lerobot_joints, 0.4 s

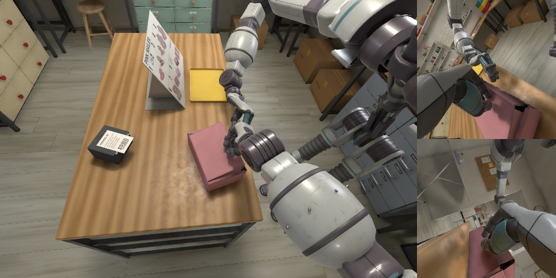R joints 77 77 -91 124 5 30 10, 482 -134 891, 50 66 -56, -35 75 56, 6, tips 22 45 153, 30 70 154, 6 73 155. L joints 110 44 -97 122 -84 40 129, 548 -43 951, 29 -20 -94, 44 90 -6, 4, tips 22 -46 152, 30 -69 154, 6 -71 154. Torso joints 457. Base. Camera 774 295 1574, -21 -52 -83, -96 29 6
{"right_j1.pos": 77.0, "right_j2.pos": 76.9, "right_j3.pos": -91.1, "right_j4.pos": 124.5, "right_j5.pos": 4.7, "right_j6.pos": 30.2, "right_j7.pos": 9.8, "right_grip.pos": 5, "right_thumb_x.pos": 21.7, "right_thumb_y.pos": 45.3, "right_thumb_z.pos": 152.7, "right_index_x.pos": 29.8, "right_index_y.pos": 70.4, "right_index_z.pos": 154.2, "right_middle_x.pos": 5.6, "right_middle_y.pos": 72.6, "right_middle_z.pos": 154.6, "left_j1.pos": 110.1, "left_j2.pos": 44.1, "left_j3.pos": -97.3, "left_j4.pos": 122.1, "left_j5.pos": -84.2, "left_j6.pos": 40.1, "left_j7.pos": 128.7, "left_grip.pos": 4, "left_thumb_x.pos": 21.9, "left_thumb_y.pos": -45.5, "left_thumb_z.pos": 152.5, "left_index_x.pos": 29.5, "left_index_y.pos": -69.4, "left_index_z.pos": 153.7, "left_middle_x.pos": 5.9, "left_middle_y.pos": -71.2, "left_middle_z.pos": 154.0, "t1.pos": 457.4, "forward.pos": 0.0, "left.pos": 0.0, "turn_left.pos": 0.0}

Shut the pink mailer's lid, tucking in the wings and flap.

{"right_j1.pos": 77.2, "right_j2.pos": 77.1, "right_j3.pos": -91.0, "right_j4.pos": 124.7, "right_j5.pos": 4.6, "right_j6.pos": 30.1, "right_j7.pos": 9.9, "right_grip.pos": 7, "right_thumb_x.pos": 21.2, "right_thumb_y.pos": 43.4, "right_thumb_z.pos": 153.3, "right_index_x.pos": 29.8, "right_index_y.pos": 71.8, "right_index_z.pos": 154.7, "right_middle_x.pos": 5.6, "right_middle_y.pos": 72.6, "right_middle_z.pos": 154.1, "left_j1.pos": 108.9, "left_j2.pos": 43.9, "left_j3.pos": -99.5, "left_j4.pos": 121.8, "left_j5.pos": -86.7, "left_j6.pos": 37.9, "left_j7.pos": 128.8, "left_grip.pos": 7, "left_thumb_x.pos": 21.1, "left_thumb_y.pos": -44.1, "left_thumb_z.pos": 153.2, "left_index_x.pos": 30.0, "left_index_y.pos": -73.2, "left_index_z.pos": 155.1, "left_middle_x.pos": 5.9, "left_middle_y.pos": -72.0, "left_middle_z.pos": 154.9, "t1.pos": 456.3, "forward.pos": 0.1, "left.pos": 0.0, "turn_left.pos": 0.0}
